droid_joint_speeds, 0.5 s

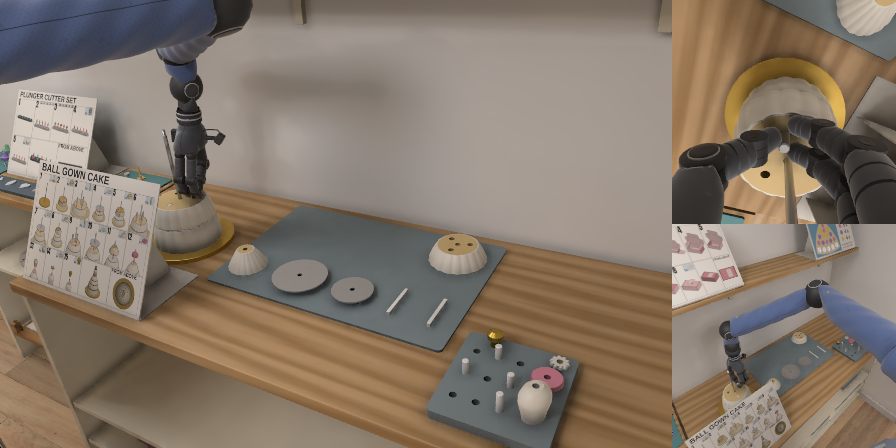R joints 91 21 -110 85 -66 8 -44, 819 -30 152, -6 11 -99, -95 -31 3, 5, tips 0 -14 177, 15 13 177, -15 14 178. Torso joints 911. Base. Camera -150 -1113 788, 72 49 -49, 52 -85 -10

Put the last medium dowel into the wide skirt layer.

[0.00, 0.00, 0.00, 0.00, 0.00, 0.00, 0.00, 0.86, 0.000, -0.022, 0.001, 0.000, 0.016, 0.000, 0.000, 0.018, 0.000, 0.000, 0.000, 0.000, 0.000]
